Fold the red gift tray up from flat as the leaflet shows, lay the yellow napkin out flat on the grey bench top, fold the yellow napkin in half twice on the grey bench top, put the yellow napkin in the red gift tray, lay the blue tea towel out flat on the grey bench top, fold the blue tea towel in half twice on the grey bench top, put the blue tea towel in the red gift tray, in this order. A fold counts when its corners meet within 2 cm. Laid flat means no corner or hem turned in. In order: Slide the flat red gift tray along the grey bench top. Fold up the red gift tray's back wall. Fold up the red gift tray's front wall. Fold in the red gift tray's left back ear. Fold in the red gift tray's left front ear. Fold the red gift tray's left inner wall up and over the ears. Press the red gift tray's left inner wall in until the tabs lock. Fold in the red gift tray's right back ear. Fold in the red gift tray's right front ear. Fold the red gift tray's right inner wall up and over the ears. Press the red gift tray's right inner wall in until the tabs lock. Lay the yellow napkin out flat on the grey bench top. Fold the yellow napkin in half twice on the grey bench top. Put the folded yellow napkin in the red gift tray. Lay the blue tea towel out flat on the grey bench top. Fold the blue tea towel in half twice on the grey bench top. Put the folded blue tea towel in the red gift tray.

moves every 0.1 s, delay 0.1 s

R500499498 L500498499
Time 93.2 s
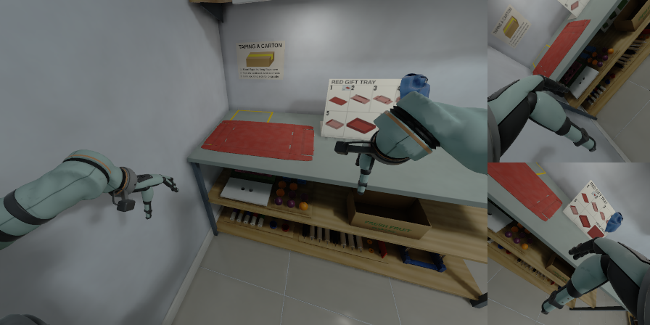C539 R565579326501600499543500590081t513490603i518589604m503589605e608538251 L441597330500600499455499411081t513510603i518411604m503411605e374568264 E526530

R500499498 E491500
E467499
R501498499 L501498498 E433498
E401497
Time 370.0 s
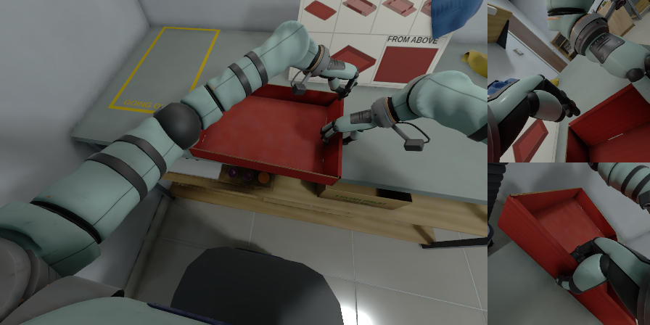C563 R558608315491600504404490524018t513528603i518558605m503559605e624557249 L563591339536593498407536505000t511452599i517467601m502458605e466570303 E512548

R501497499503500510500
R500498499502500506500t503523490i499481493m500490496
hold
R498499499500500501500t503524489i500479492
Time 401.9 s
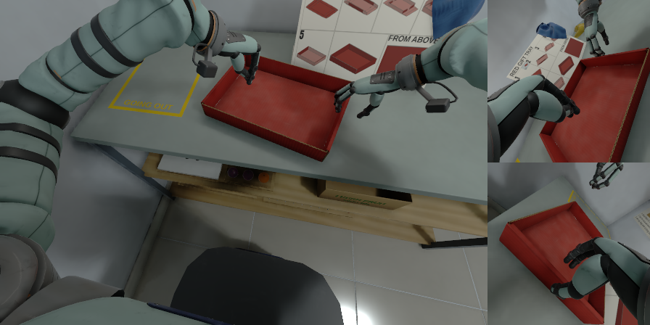C563 R566591327495600504411494546040t513513604i518565605m504565605e623546252 L503571335511599507416513447000t511454600i517465603m503459604e410554302 E512548

R515481485501516502500
R515482484501517501500
R514482484501517501500
R513483485501516502500
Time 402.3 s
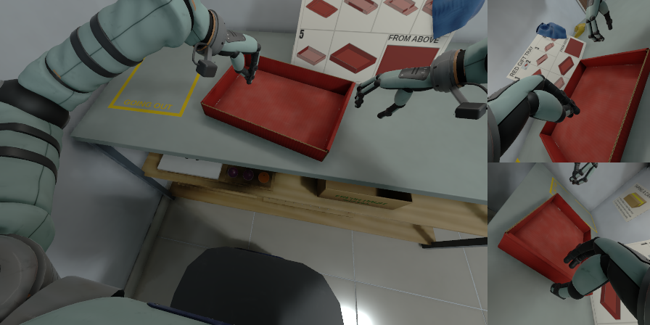C563 R573583320495600508426491567040t513513604i518565605m504565605e629538240 L503571335511599507416513447000t511454600i517465603m503459604e410554303 E512548

R514483485501516502500
R514482485501516501500
R514482485501516501500
R514482484501516501500
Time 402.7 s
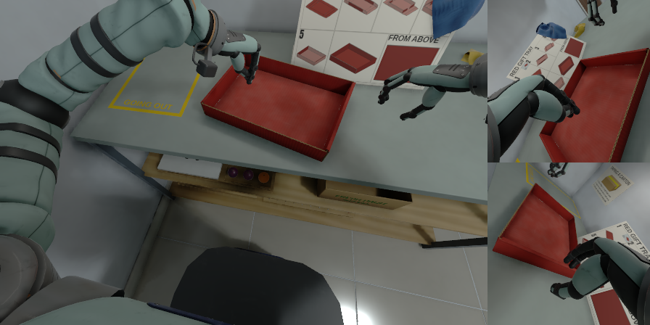C563 R578576315495599511443488581040t513513604i518565605m504565605e632532231 L503571335511599507416513447000t511454600i517465603m503459604e410554303 E512548

R513484486501514501500
R510488490501511501500
R506493494500507501500
R502496497
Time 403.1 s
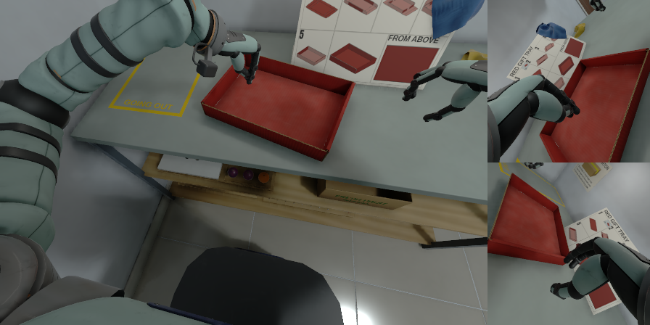C563 R583571310495599513460486591040t513513604i518565605m504565605e632526221 L503571335511599507416513447000t511454600i517465603m503459604e410554303 E512548

hold
hold
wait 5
R499498499
B501496500
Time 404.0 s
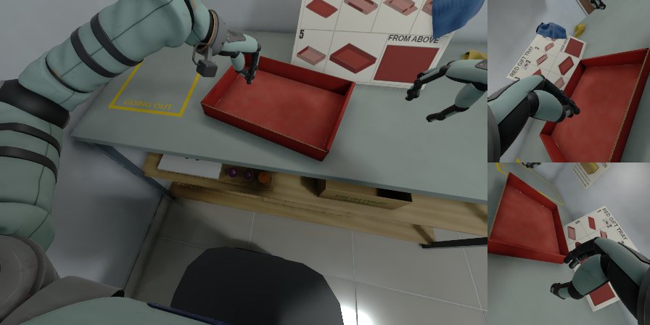C563 R584571310495599513461486591040t513513604i518565605m504565605e632526220 L503571335511599507416513447000t511454600i517465603m503459604e410554303 E512548

B501490500
B502483500
B503477500
B504470500
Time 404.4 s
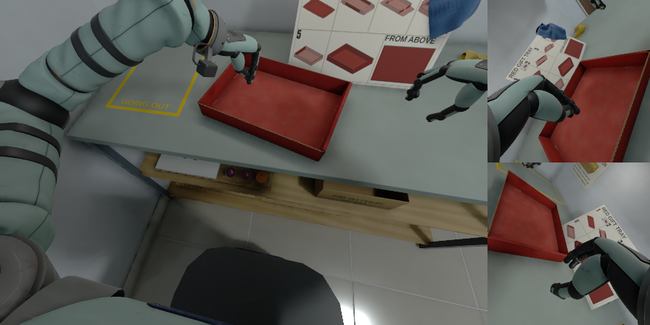C563 R584570310496599513461486591040t513513604i518565605m504565605e635526220 L504571335511599507416513447000t511454600i517465603m503459604e413554303 E512548

B504464500
R501499499 B505459500
B506454500
B507448500
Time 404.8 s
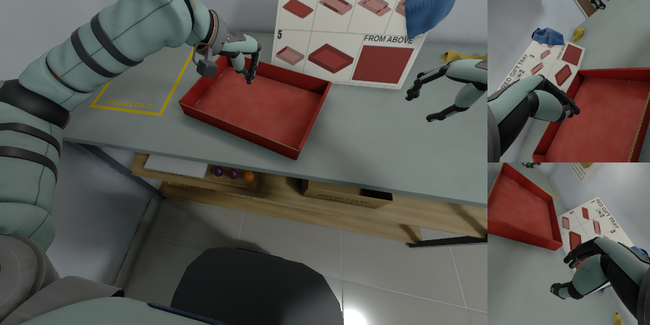C563 R584570310495599513461486591040t513513604i518565605m504565605e633526220 L503571335511599507416513447000t511454600i517465603m503459604e411554303 E512548

B507444500
B507440500
B508436500
B508434500
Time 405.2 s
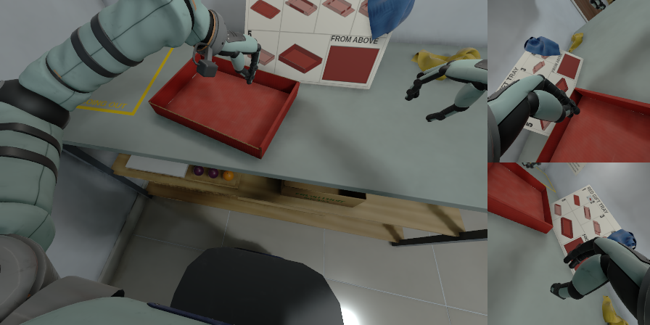C563 R584571310495599513461486591040t513513604i518565605m504565605e636526219 L503571335511599507416513447000t511454600i517465603m503459604e414554302 E512548

B508431500
B509430500
B509429500
B509430500
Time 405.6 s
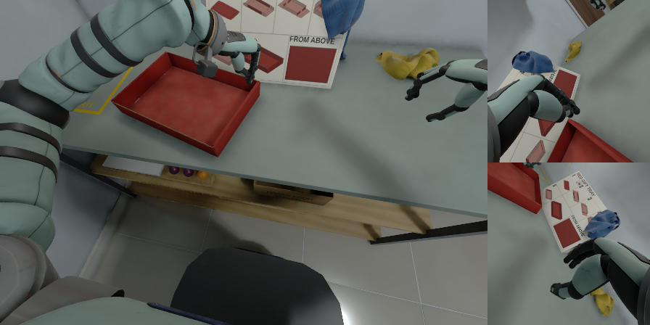C563 R584571310495599513461486591040t513513604i518565605m504565605e636526220 L503571335511599507416513447000t511454600i517465603m503459604e414554302 E512548

B509430500
B509430500
B508432500
B508435500
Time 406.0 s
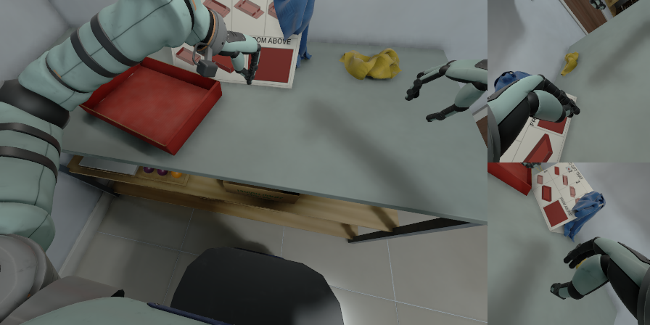C563 R584571310495599513461486591040t513513604i518565605m504565605e636526219 L503571335511599507416513447000t511454600i517465603m503459604e414554302 E512548

B508438500
B507441500
B507445500
B507449500
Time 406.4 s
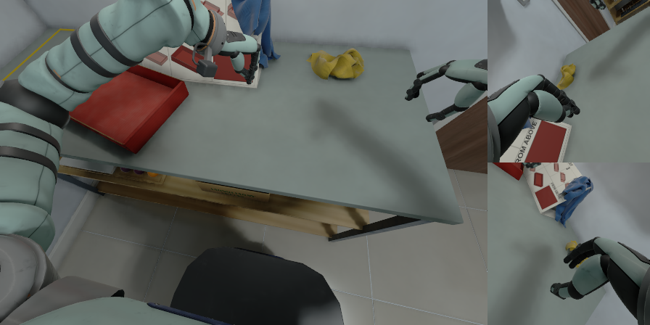C563 R583571310495599513461486591040t513513604i518565605m504565605e635526220 L503571335511599507416512447000t511454600i517465603m503459604e412554302 E512548

B506454500
B505460500
B504466500
B503472500
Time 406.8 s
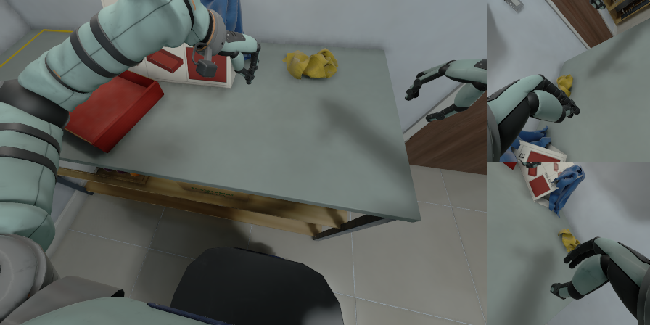C563 R583571310495599513461486591040t513513604i518565605m504565605e633526220 L503571335510599507416512447000t511454600i517465603m503459604e411554302 E512548

B502478500
B502484500
B501491500
hold
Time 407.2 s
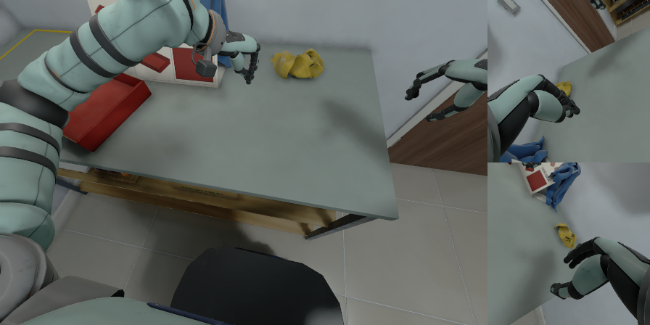C563 R583571310495599513461486591040t513513604i518565605m504565605e632526220 L503571335510599507416512447000t511454600i517465603m503459604e409554303 E512548

hold
E500499
E489488
E469468
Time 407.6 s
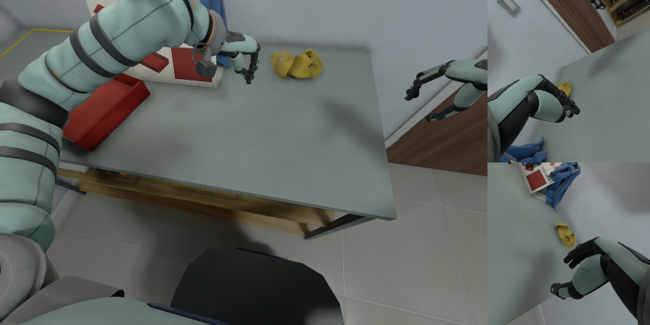C563 R584571310495599513461486591040t513513604i518565605m504565605e633526220 L503571335511599507416513447000t511454600i517465603m503459604e410554302 E512548

E452452
E454454
hold
hold
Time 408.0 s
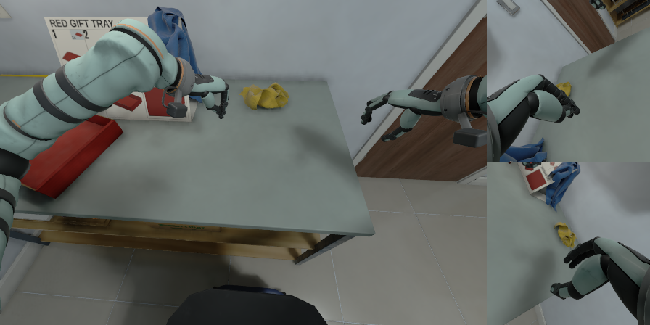C553 R568574320493599512446486583040t513513604i518565605m504565605e631529239 L485574331509599508426512433000t511454600i517465603m503459604e398557283 E502538

hold
hold
hold
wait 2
R496501503500503502500t500505500i500496500m500496500 L498498497t502500500i500501500m500501499
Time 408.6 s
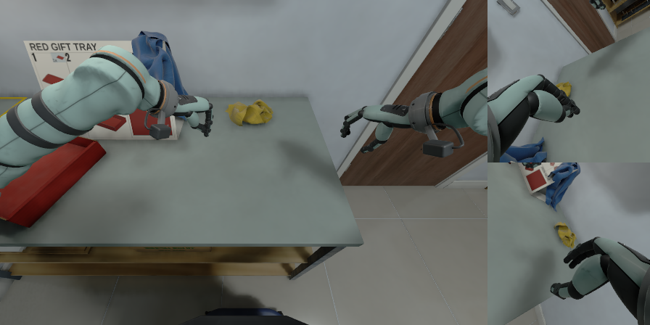C551 R566575321493599512444486581040t513513604i518565605m504565605e631530242 L482575330509599509428513431000t511454600i517465603m503459604e397558280 E500536

R491504508499506505500 L496498496t502514504i501488503m499490501
R486506515498509508500m500496500 L494498494t502528505i502474504m499476502
R482509519498511510500t500501500m500499500 L492498493501500499500t502534505i501467502m500474501
R481510521499513511500t500506499i500497500m500499500 L491498492i502471501m499479501
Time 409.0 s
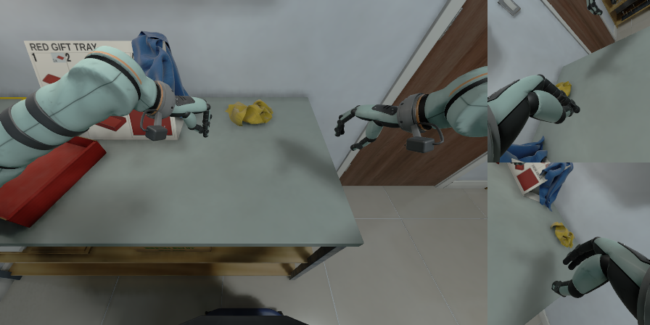C551 R561577327485598510454484587031t513517604i518561605m504561605e629534250 L480574328509599509428513431002t511465602i518454606m502446606e394558277 E500536

R482510520499513511500t499501500i500499500m500499500 L491498491t501519500i499484498m502489499
R482510520498513511500t500505500i500498500 L491498491t500509500i499494499
R481510520498513511500t501513497i499492498m500495499 L491497492501500499500
R480510520499513510500t500501500i500499500m500499500 L492497491
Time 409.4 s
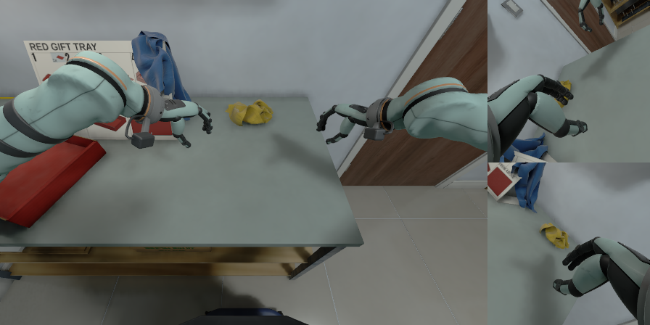C551 R552582336471595511475481595026t513521604i518559605m504560605e625541259 L476574325510599510428514432047t513490604i518431605m503430605e390557274 E500536

R480510521499513511500t500509498i500494499m500496499 L492498491
R480511521499513511500t499493502i500504502m500501501 L491498491
R480512521499514511500i500503501 L491498491
R480512521499514511500 L491497491501501499500
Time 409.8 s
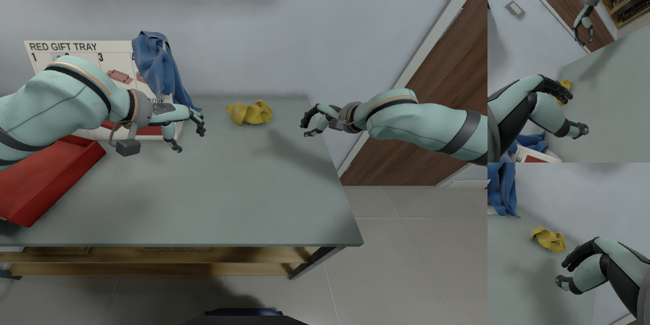C551 R544587345460590515494481598016t513527603i518555604m504557604e621548266 L473574322511599511429515432049t513491605i518431605m504430605e387556270 E500536

R481511520499513511500 L491497492
R481510520498513511500 L491497492
R481510520498513511500 L492497492
R481510520499513510500 L492498492501500499500
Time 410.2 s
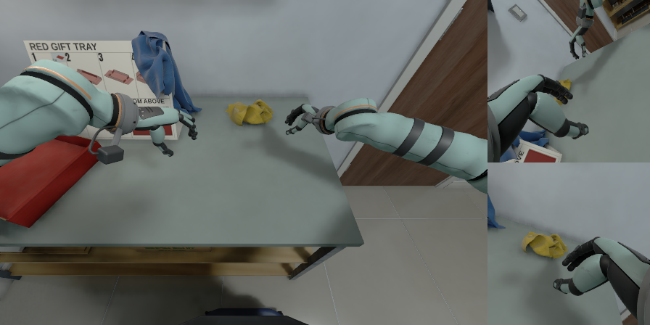C551 R535592355448583521516485598026t512521605i518559605m504559605e612558275 L469573318512599512428517432049t513491605i518431605m504430605e383555266 E500536

R481510520499514511500 L492497492
R481511519499514511500 L492497492
R481511519499513510500e471519513 L492497491
R480513519498512510500 L492497491500500500500
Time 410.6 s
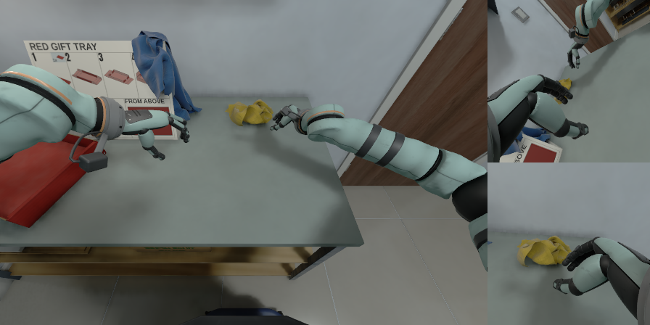C552 R525597366440574531540494592026t512520605i518559605m504559605e599570282 L465572315513598513428518433049t513491605i518431605m504430605e379553259 E500536

R478516520499510508500 L492497492501500499500
R475520519500506505500 L492498492
R472522517 L491498492
R477519513 L493497493
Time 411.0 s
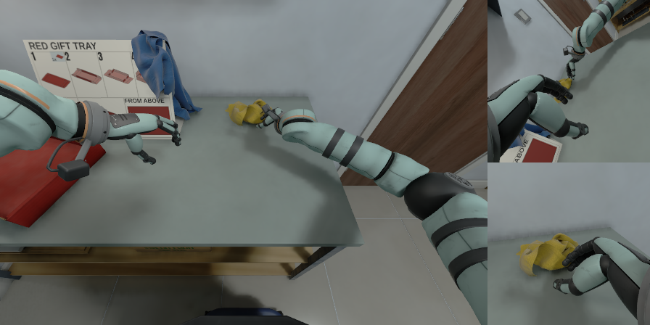C552 R516604374436568536550500587026t512520605i518559605m504559605e587575285 L462572312514598514429519433049t513491605i518431605m504430605e376551255 E500536

R484514508 L496497495
R492506503 L499498497501500500500
hold
L501498498500500500500
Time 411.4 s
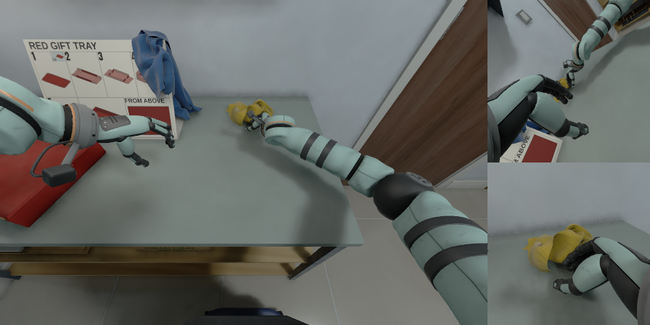C552 R508610378436568537550500587026t512520605i518559605m504559605e577578287 L460571310514598514429520433049t513491605i518431605m504430605e375549251 E500536

hold
hold
hold
R502499500
R503499500 L502499499
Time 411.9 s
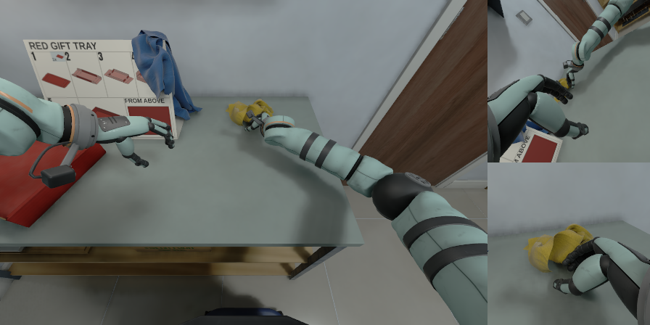C552 R508610378437568537550500586026t512520605i518559605m504559605e577578287 L460571310514598514429520433049t513491605i518431605m504430605e374549251 E500536

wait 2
L501498499
hold
R500498499
R497499501e493495503
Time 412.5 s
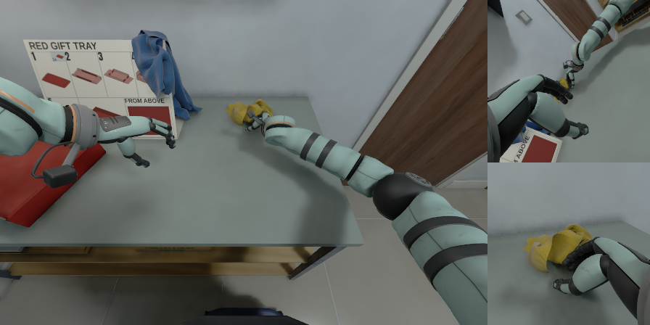C552 R509611379437568537550500586026t512520605i518559605m504559605e577578287 L460571310514598514429520433049t513491605i518431605m504430605e375549251 E500536

R493500503
R489500504
R487501505
R486501507
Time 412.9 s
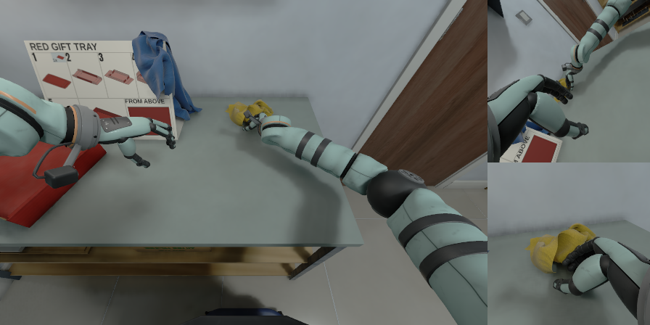C551 R505612381437568537550500586026t512520605i518559605m504559605e571577289 L460572310514598514429520433049t513491605i518431605m504430605e375550251 E500536

R487501506
R490500504
R495499502
R499498500
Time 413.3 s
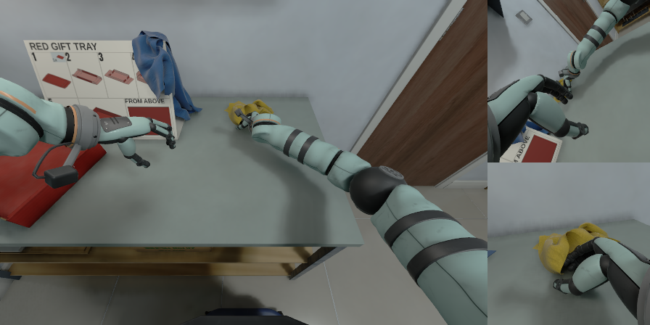C552 R500613384437568537550500587026t512520605i518559605m504559605e565576290 L460572310514598514429520433049t513491605i518431605m504430605e375550251 E500536

hold
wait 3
Rt500506500i500496500m500495500
Rt500507500i500495500
Ri500495500m500495500
